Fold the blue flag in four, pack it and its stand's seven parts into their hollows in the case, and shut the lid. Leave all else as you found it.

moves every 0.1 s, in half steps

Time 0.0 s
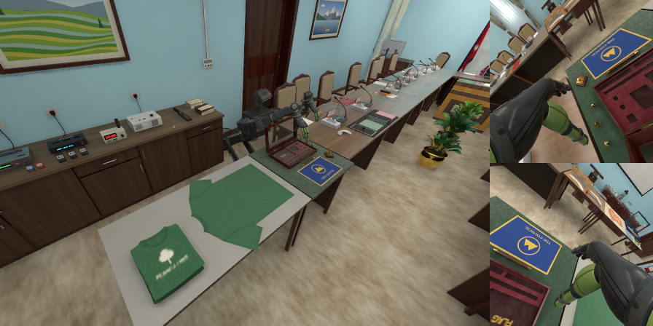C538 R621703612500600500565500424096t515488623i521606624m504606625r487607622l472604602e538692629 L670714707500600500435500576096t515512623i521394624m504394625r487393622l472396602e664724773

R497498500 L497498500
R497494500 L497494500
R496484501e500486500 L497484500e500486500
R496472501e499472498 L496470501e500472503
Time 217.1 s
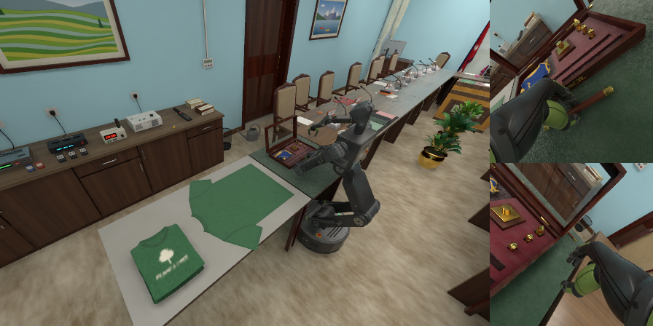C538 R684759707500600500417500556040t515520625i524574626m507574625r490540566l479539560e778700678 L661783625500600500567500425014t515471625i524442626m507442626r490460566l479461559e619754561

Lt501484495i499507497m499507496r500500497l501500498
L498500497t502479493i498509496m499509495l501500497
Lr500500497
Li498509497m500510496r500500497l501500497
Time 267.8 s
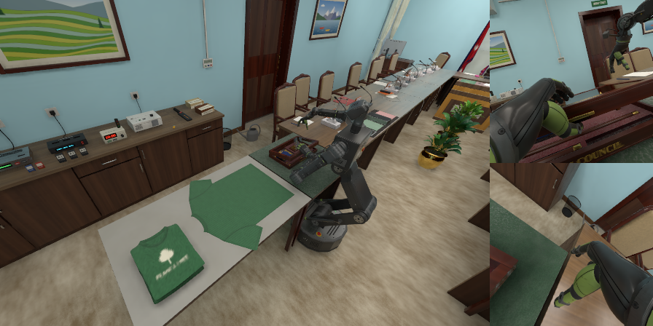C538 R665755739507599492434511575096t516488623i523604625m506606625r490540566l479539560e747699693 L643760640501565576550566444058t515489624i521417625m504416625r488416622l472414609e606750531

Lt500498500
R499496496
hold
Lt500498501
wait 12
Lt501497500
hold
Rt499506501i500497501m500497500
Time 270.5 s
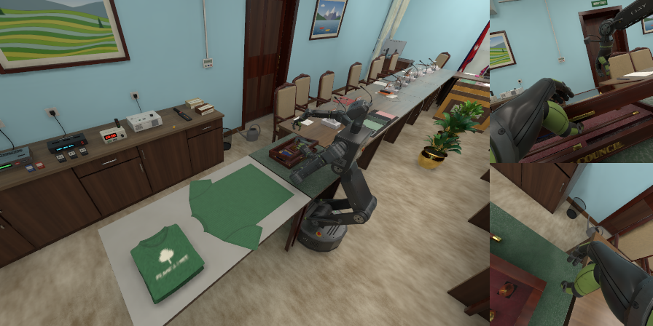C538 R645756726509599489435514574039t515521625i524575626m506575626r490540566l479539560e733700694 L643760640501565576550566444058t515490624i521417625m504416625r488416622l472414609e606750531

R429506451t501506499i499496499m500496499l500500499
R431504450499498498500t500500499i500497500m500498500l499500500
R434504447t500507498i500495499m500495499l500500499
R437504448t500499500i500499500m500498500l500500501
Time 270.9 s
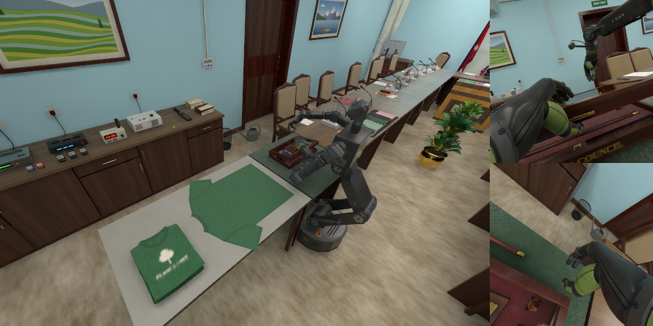C538 R630758716510599488434516574027t515527623i524568625m506569625r490540566l479539559e719701692 L643760640501565576550566444058t515490624i521417625m504416625r488416622l472414609e606750531

R437504445t500507499i500497499m500497499r500500499l501500500
R436504443499500498500t500497501i500501500m500501500r499500500
R436506443t500504500i500498500m500497500l500500499
R435508444t500496501i500501501m500501501r500500501l500500501
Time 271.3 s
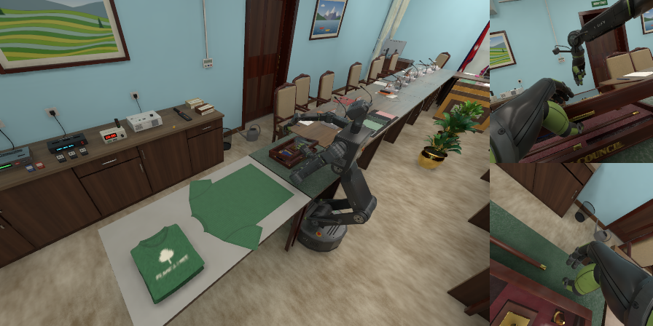C538 R616759704511599487434517573025t515528624i524568625m506567625r490540566l479539559e705702687 L643760640501565576551566444058t515490624i521417625m504416625r488416622l472414609e606750531

R437510445500498500500l500500501
R439508444
R443510445 Lt499497500
R443514445500500500500
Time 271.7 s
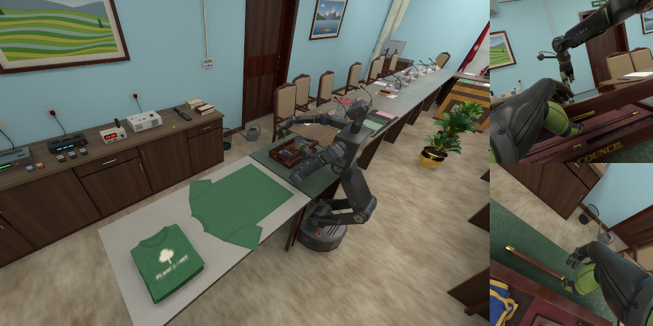C538 R602762692512598487434517573030t515524624i524569626m506569625r490540566l479539560e692703680 L643760640501565576551566444058t515490624i521417625m504416625r488416622l472414609e606750531

R445528449500498500500
R453542458l500500499
R468552472
R486558485
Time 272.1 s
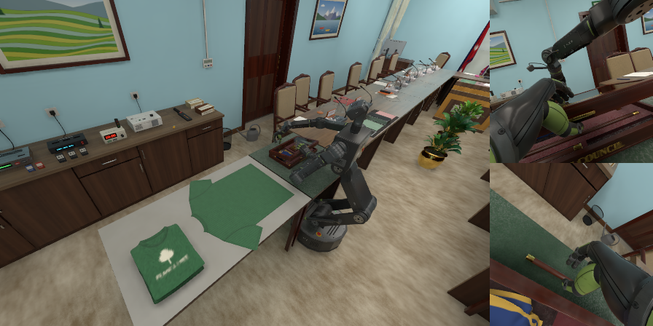C538 R593772684512598487433518572030t515524624i524569626m506569625r490540566l478539559e680707670 L643760640501565576551566444058t515490624i521417625m504416625r488416622l472414609e606750531

R499546496
R503532498
R503522498
R502516499501500502500
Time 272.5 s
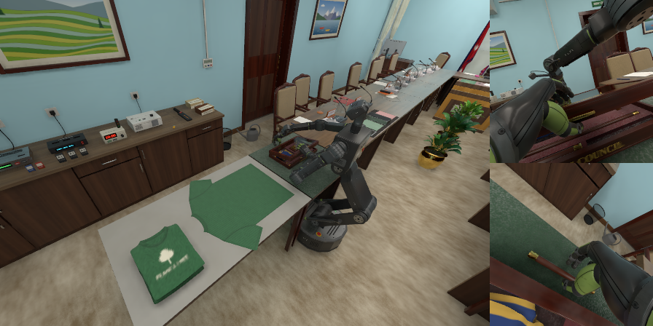C538 R593780684512599487433517572030t515524624i524569626m506569625r490540566l478539559e679712667 L643760640501565576551566444058t515490624i521417625m504416625r488416622l472414609e606750531

R502514499505500504500
R502514499508500507500 Lt499498500
R500508503510500510500
R499502506511500511500
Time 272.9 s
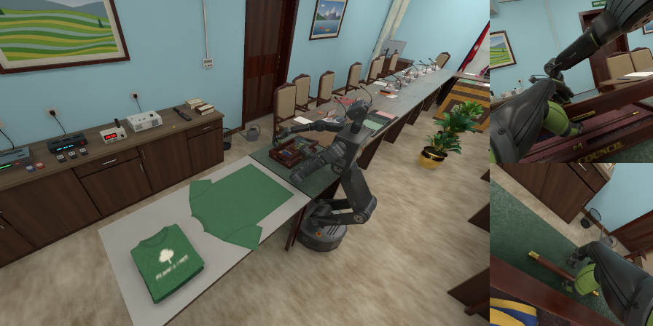C538 R592782684506600494432509573030t515524624i524569626m506569625r490540566l478539559e681713668 L643760640501565576551566444058t515490624i521417625m504416625r488416622l472414609e606750531

R499500506511500511500
R498500504510500510500
R497498502509500508500 Lt500498500
R498498501
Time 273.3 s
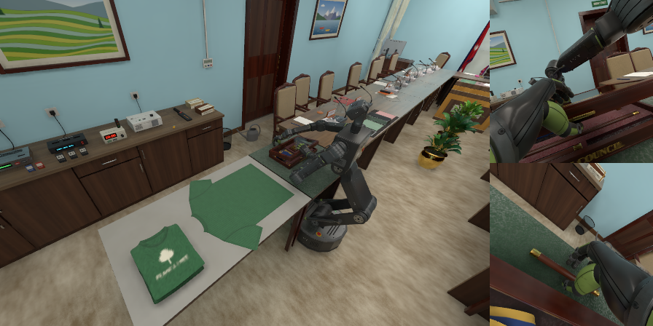C538 R591783685500600501432499573030t515524624i524569626m506569625r490540566l478539559e683714670 L643760640501565576551566444058t515490624i521417625m504416625r488416622l472414609e606750531

R500498500502500503500
hold
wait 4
R503498500
R504498502
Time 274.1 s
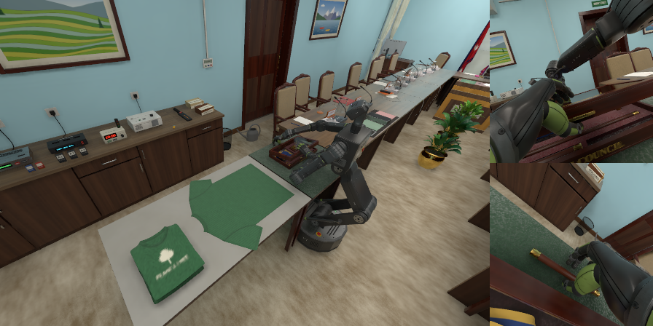C538 R591783685499600501432498573030t515524624i524569626m506569625r490540566l478539559e683714670 L643760640501565576551566444059t515490624i521417625m504416625r488416622l472414609e606750531

hold
hold
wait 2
R503500498
hold
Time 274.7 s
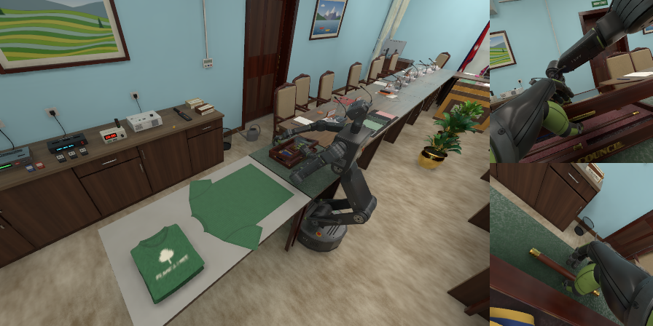C538 R591783686499600501432498573030t515524624i524569626m506569625r490540566l478539559e683714670 L643760640501565576551566444059t515490624i521417625m504416625r488416622l472414609e606750531

hold
R502500499 Lt500498499
hold
Rt500504500i500495500m500495500
hold
Rt500504500i500494500m500495500 Lt501498501
Rt500505500i500494500m500495500
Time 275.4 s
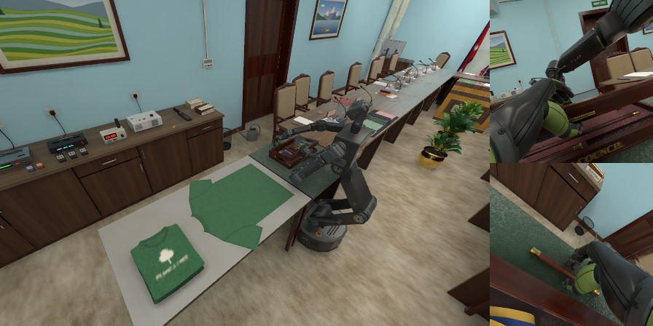C538 R591783685499600501432498573022t515527624i524564626m506564625r490540566l478539559e683714670 L643760640501565576551566444058t515490624i521417625m504416625r488416622l472414609e606750531

Ri500494500m500495500
Rt500505500i500494500m500495500
Rt500505500i500494500m500495500 Lt500498500
Rt500504500i500499500m500495500
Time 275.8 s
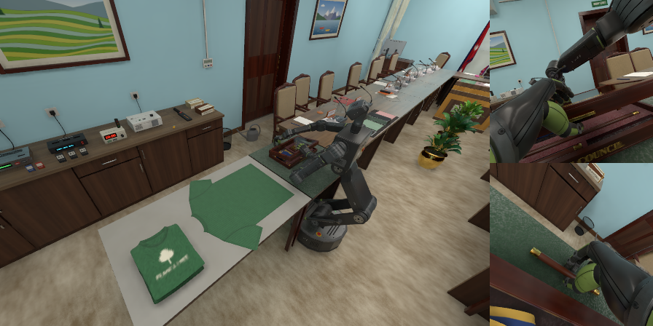C538 R591783685499600501432498573014t515529625i524558626m506558626r490540566l478539559e683714670 L643760639501565576550566444059t515490624i521417625m504416625r488416622l472414609e606750531

Rt500503499i500498499m500499499
Rt501511497i499494498m500497498r500500499
Rt502518494i498490496m500493496r500500497l501500497
Rt502523492i497488495m500491495 Lt500497500
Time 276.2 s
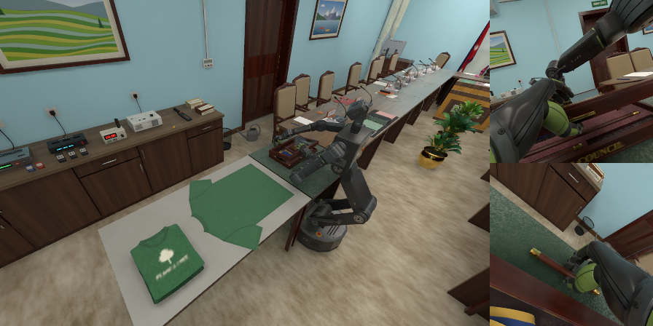C538 R591783685499600501432498573012t515530625i524557626m506557625r490540565l479539558e683714670 L643760639501565576550566444059t515490624i521417625m504416625r488416622l472414609e606750531

Rr500500497
Ri498489496m499491496r500500497l501501497
Rr500500497
Rr500500497l500500498
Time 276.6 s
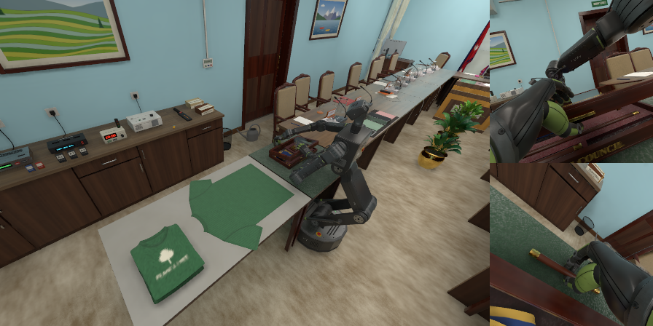C538 R591783685499600501432498573011t515531624i524556626m506557625r490540561l479540555e683714670 L643760639501565576550566444059t515490624i521417625m504416625r488416622l472414609e606750531

Rr500500497l500500498
hold
R501496502
R501490502r500501498l500501499
